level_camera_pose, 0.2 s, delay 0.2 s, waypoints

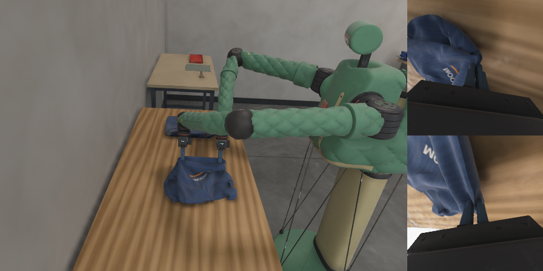R 140 830 1270, 0 97 -26, 3 26 96, 9. L -63 828 1276, -1 97 -26, 2 26 96, 4. Base. Camera 910, 3 47 88, 100 -6 0
R535707568500597474503526596009 L484707569499597474502526596004 B500500500

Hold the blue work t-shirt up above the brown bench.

R535715576499594465503535594004 L484715578499594466503534594006
